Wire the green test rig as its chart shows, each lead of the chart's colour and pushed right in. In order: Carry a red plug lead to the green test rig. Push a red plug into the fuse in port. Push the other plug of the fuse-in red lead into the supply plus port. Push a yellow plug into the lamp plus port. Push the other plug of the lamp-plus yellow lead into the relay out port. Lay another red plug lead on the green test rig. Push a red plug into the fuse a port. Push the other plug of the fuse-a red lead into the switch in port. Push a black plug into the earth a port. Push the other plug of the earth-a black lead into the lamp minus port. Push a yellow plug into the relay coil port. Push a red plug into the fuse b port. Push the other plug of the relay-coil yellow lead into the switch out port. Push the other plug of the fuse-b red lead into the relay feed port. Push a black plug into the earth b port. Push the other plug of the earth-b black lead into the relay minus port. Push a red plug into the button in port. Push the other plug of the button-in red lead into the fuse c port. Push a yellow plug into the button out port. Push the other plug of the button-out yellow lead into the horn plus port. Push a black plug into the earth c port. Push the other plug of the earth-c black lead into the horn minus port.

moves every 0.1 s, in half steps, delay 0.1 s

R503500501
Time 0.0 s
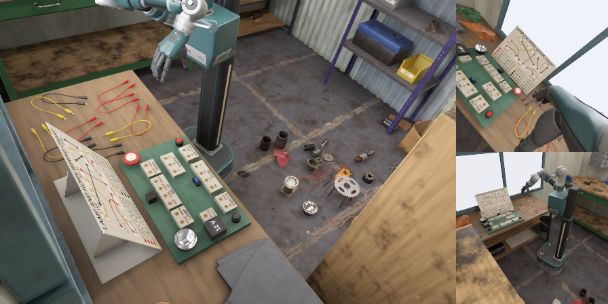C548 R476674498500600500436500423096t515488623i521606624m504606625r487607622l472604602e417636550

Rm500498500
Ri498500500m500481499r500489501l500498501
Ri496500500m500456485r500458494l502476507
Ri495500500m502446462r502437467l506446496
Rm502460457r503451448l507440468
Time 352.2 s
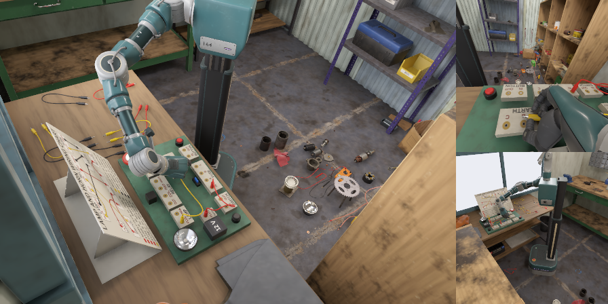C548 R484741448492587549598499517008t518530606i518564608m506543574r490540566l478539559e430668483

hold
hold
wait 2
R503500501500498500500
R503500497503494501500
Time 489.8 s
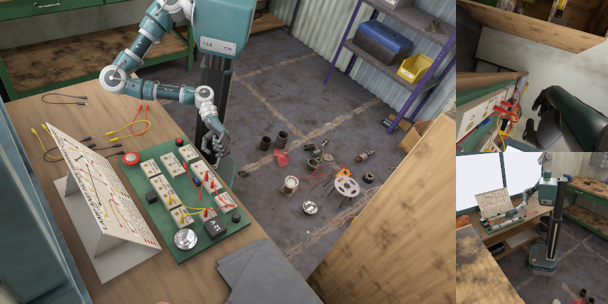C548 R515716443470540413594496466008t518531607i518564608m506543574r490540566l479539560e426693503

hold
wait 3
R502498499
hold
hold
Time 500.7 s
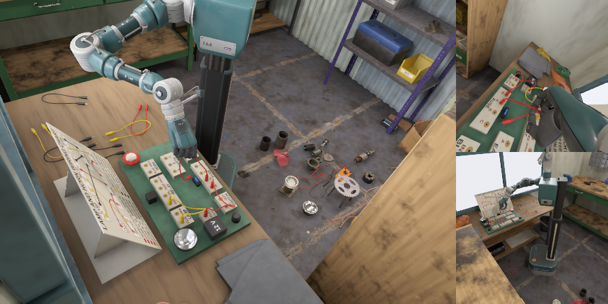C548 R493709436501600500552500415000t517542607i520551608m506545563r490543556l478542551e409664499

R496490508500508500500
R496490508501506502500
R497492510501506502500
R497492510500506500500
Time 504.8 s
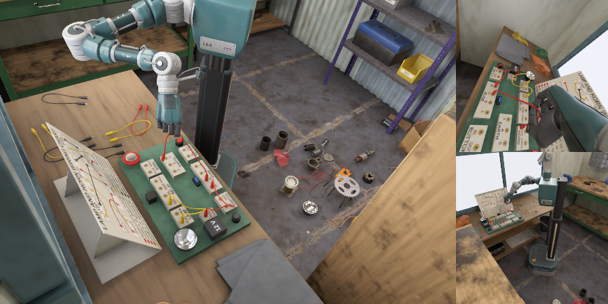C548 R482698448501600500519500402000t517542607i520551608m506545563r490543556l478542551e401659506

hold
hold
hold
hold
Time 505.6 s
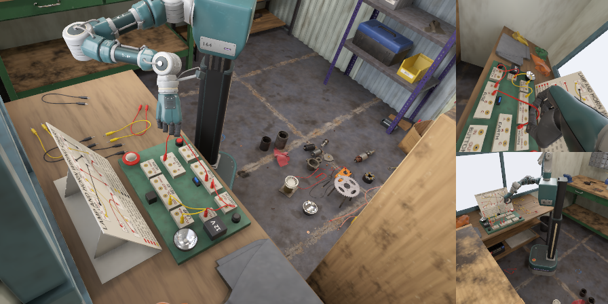C548 R482698448501600500519500402000t517542607i520551608m506545563r490543556l478542551e402659506

hold
hold
hold
hold
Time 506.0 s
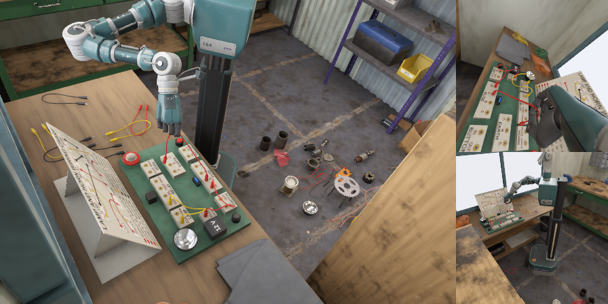C548 R482698448501600500519500402000t517542607i520551608m506545563r490543556l478542551e402659506

hold
hold
hold
hold
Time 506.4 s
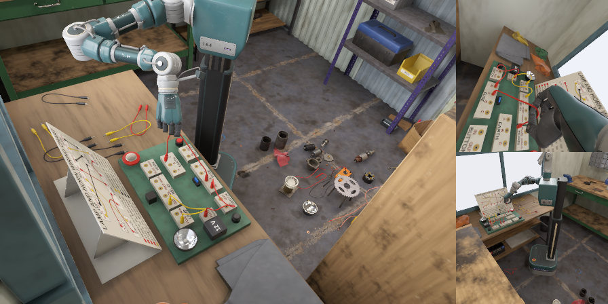C548 R482698448501600500519500402000t517542607i520551608m506545563r490543556l478542551e402659506

hold
hold
hold
hold
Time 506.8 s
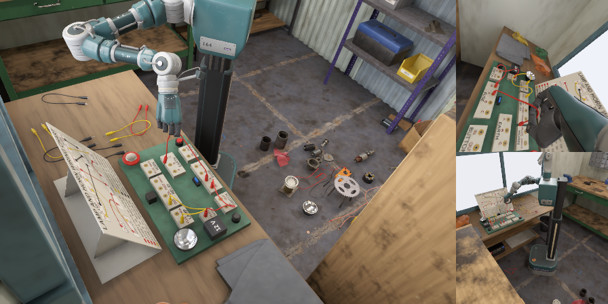C548 R482698448501600500519500402000t517542607i520551608m506545563r490543556l478542551e402659506

hold
hold
hold
hold
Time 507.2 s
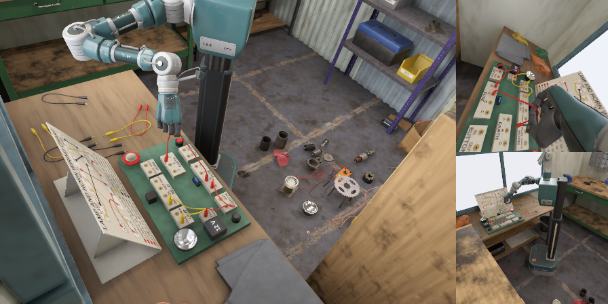C548 R482698448501600500519500402000t517542607i520551608m506545563r490543556l478542551e402659506

hold
hold
hold
hold
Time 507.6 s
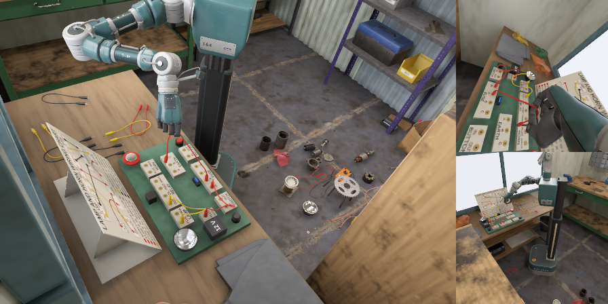C548 R482698448501600500519500402000t517542607i520551608m506545563r490543556l478542551e402659506

hold
hold
hold
hold
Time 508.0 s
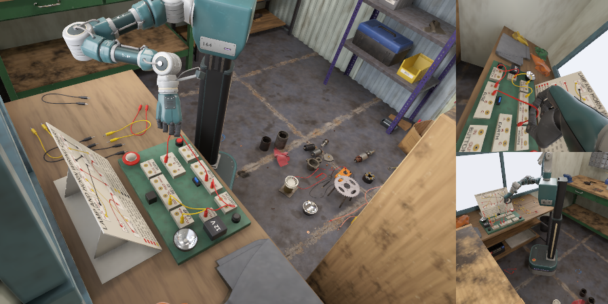C548 R482698448501600500519500402000t517542607i520551608m506545563r490543556l478542551e402659506

hold
hold
hold
hold
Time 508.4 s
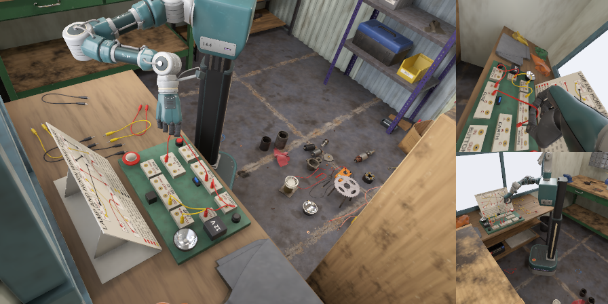C548 R482698448501600500519500402000t517542607i520551608m506545563r490543556l478542551e402659506

hold
hold
hold
hold
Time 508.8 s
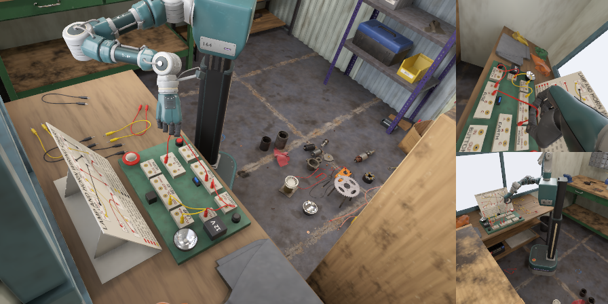C548 R482698448501600500519500402000t517542607i520551608m506545563r490543556l478542551e402659506

hold
hold
hold
hold
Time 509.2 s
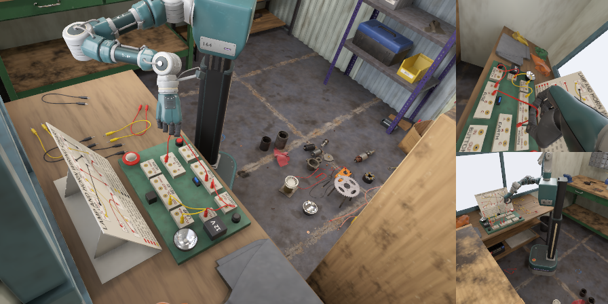C548 R482698448501600500519500402000t517542607i520551608m506545563r490543556l478542551e402659506

hold
hold
hold
hold
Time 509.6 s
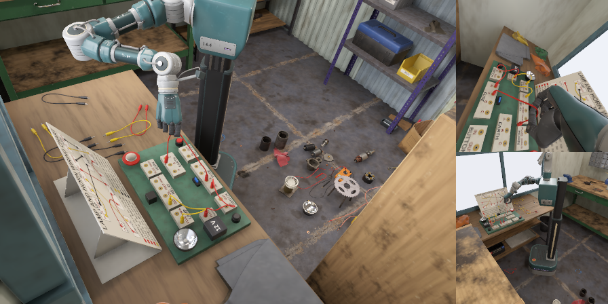C548 R482698448501600500519500402000t517542607i520551608m506545563r490543556l478542551e402659506

hold
hold
hold
hold
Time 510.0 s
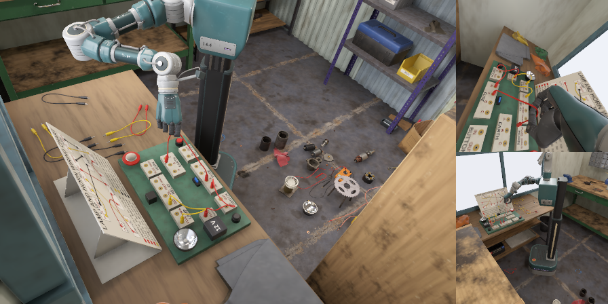C548 R482698448501600500519500402000t517542607i520551608m506545563r490543556l478542551e402659506

hold
hold
hold
hold
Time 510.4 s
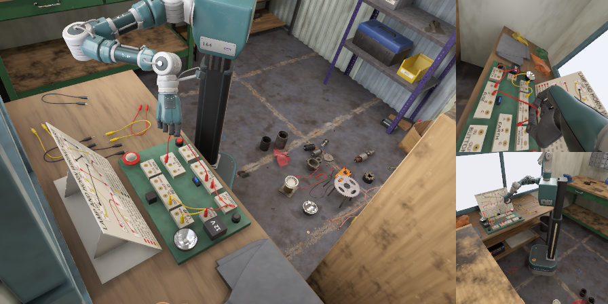C548 R482698448501600500519500402000t517542607i520551608m506545563r490543556l478542551e402659506

hold
hold
hold
hold
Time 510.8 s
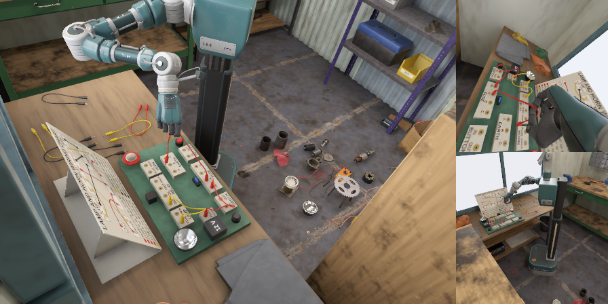C548 R482698448501600500519500402000t517542607i520551608m506545563r490543556l478542551e402659506

hold
hold
hold
hold
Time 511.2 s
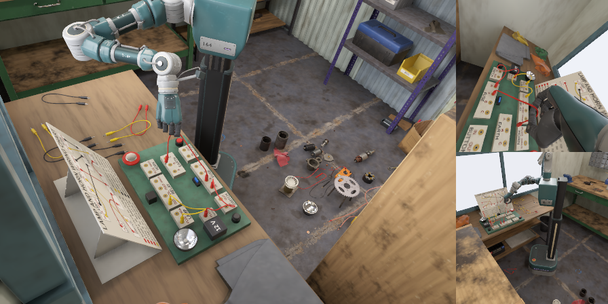C548 R482698448501600500519500402000t517542607i520551608m506545563r490543556l478542551e402659506

hold
hold
hold
R504498507
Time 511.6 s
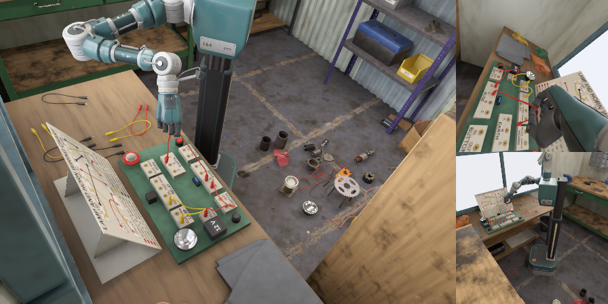C548 R482698448501600500519500402000t517542607i520551608m506545563r490543556l478542551e402659506

R506498513500502500500
R510500522
R512502528498502501500
R512504530498502501500
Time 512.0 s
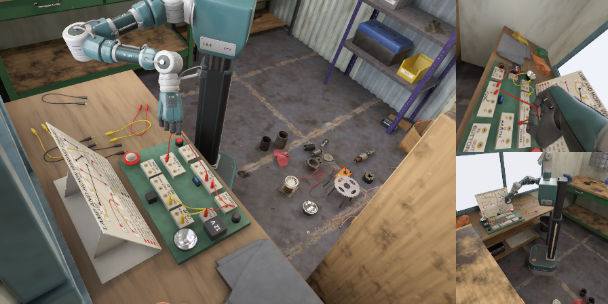C548 R484698452501600500518500402000t517542607i520551608m506545563r490543556l478542551e402660506

R512508530501504502500
R511510526
R510512522500502500500
R508512516500504500500e499502503
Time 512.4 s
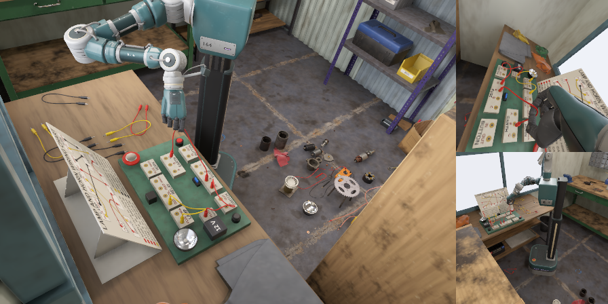C548 R485700457500600500516500401000t517542607i520551608m506545563r490543556l478542551e402662506

R505516513
R505522509500504500500
R503530508500504500500
R504530505500506500500
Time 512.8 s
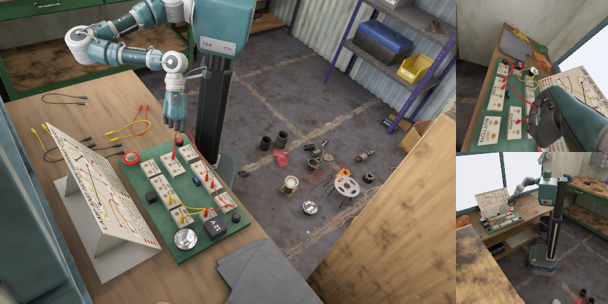C548 R486705458500600500513500401000t517542607i520551608m506545563r490543556l478542551e403664506

R503528503500506500500
R506526498500508500500
R506524492498510501500
R508522487498510501500
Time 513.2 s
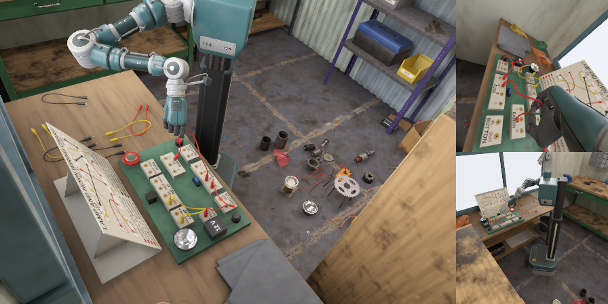C548 R486710458500600500508500400000t517542607i520551608m506545563r490543556l478542551e404667506

R509520482500510500500i501490493
R508520480501510502500
R508520480501512502500
R506520481500512500500
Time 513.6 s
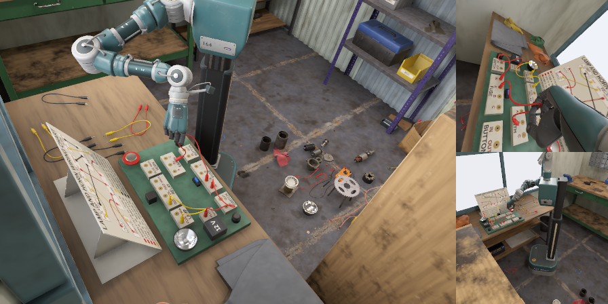C548 R487714454500600500501500400000t517542607i520551608m506545563r490543556l478542551e407670504

R507520483500510500500
R509518484498508501500
R512518485498510501500
R509518484500510500500e514506487
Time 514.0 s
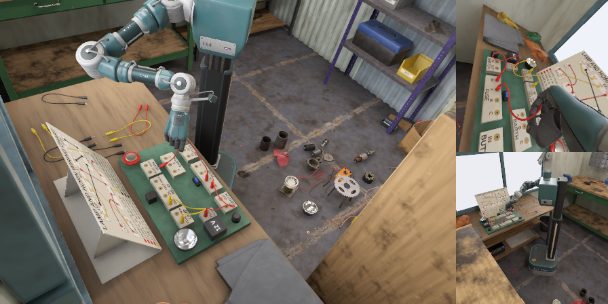C548 R488718450500600500494500400000t517542607i520551608m506545563r490543556l478542551e411673502

R508518480500510500500
R507516478500510500500
R509518482500510500500
R509516484498510501500
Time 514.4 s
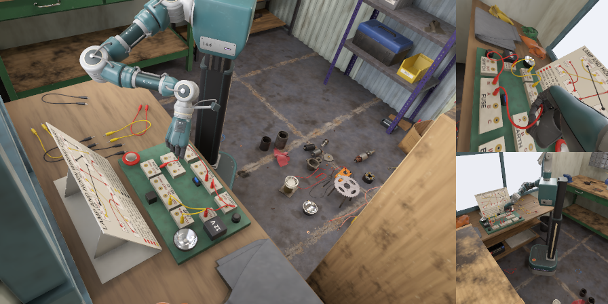C548 R490722446500600500486500401000t517542607i520551608m506545563r490543556l478542551e414675499

R509516484498510501500
R509518482500508500500
R506520481500508500500
R508520480500508500500
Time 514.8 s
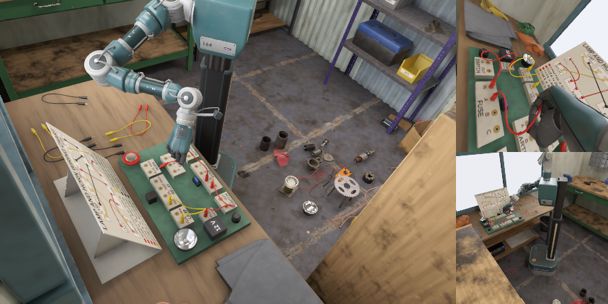C548 R491726442500600500480500402000t517542607i520551608m506545563r490543556l478542551e418678497

R510520480500508500500
R510518480498508501500
R509516482498508501500
R507516485500508500500
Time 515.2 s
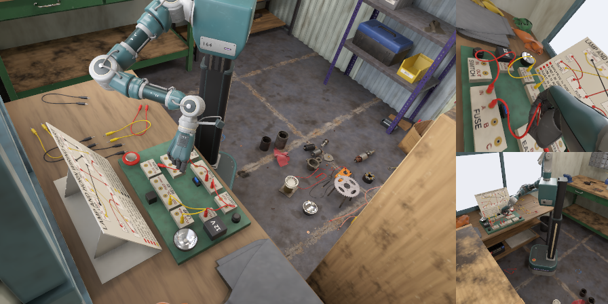C548 R493730438500600500474500403000t517542607i520551608m506545563r490543556l478542551e422680495

R507514485500506500500
R506510487500504500500
R506506492
R503504497500502500500
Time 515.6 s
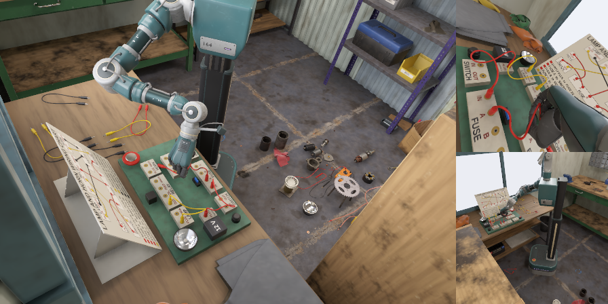C548 R494733434500600500470500404000t517542607i520551608m506545563r490543556l478542551e425682493

hold
hold
hold
hold
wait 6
